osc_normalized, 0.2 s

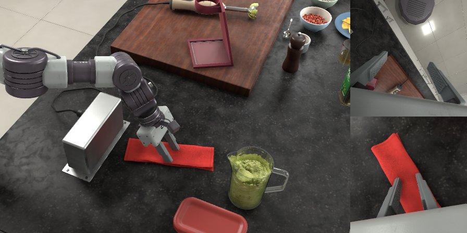R 620 -612 8, 33 -33 -88, -71 -70 0, 35. L 446 -14 317, 0 0 -100, 0 100 0, 104. Camera 325 -1323 1025, 26 62 -74, 93 -36 2

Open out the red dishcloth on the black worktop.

[-0.070, -0.047, -0.001, 0.013, 0.009, -0.164, 0.32, 0.000, 0.000, 0.000, 0.000, 0.000, 0.000, -1.00]
